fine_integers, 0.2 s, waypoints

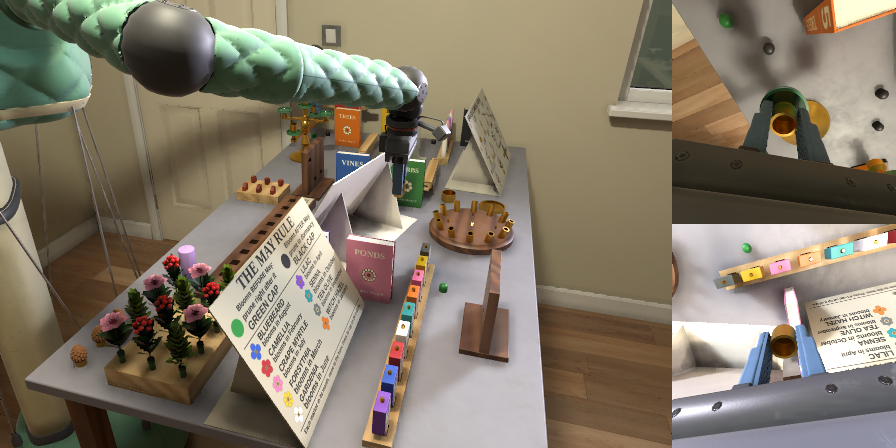R 748 -572 297, 0 0 -100, -65 -76 0, 27. L 980 500 166, 1 0 -100, 25 -97 0, 26. Base. Camera 208 -1458 750, 36 81 -47, 92 -40 0
74808,-57193,29721,-29469,10843,-24,2673,97994,49958,16616,-31168,-3880,-101,2650,0,0,0

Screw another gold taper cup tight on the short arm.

74780,-57165,29773,-29479,10853,-44,1658,97948,49870,16670,-30603,-6974,-84,4150,3,5,5
